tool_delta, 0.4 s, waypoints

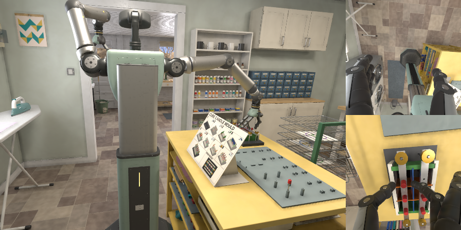R 606 476 1455, -1 100 0, -98 0 -22, 32, tips 0 -26 145, 23 103 129, 0 24 147, -23 102 129. L -540 -3 1590, 0 100 0, 97 0 23, 126, tips 0 76 145, 23 -74 147, 0 -74 147, -23 -74 147. Base. Camera 1432, 1 26 96, 100 -3 0

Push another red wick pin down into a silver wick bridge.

R500500506500500500501t500500500i500499500m500501499r500500500 L499499500 B500500500
